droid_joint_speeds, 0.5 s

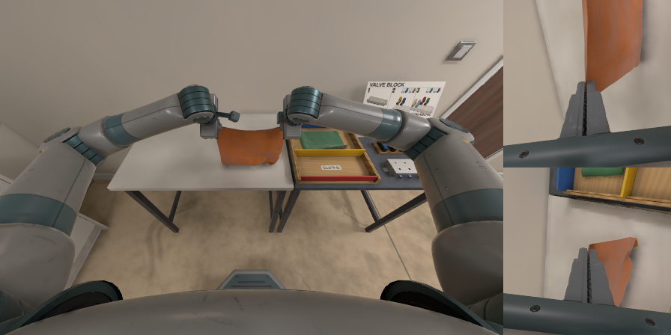R joints 75 34 -75 121 42 -95 -11, 665 -126 261, 64 0 -76, -76 0 -64, 2. L joints 71 33 -69 122 41 -99 -15, 664 130 264, 64 0 -77, -77 0 -64, 2. Torso joints 798. Base. Head 0 52. Camera 132 0 687, 61 0 -79, 0 -100 0

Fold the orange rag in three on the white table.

[-0.08, -0.04, -0.06, 0.19, -0.10, -0.14, 0.17, 1.00, -0.11, 0.10, -0.03, 0.23, -0.06, -0.04, 0.09, 1.00, 0.000, 0.000, 0.000, 0.000, 0.00, 0.00]
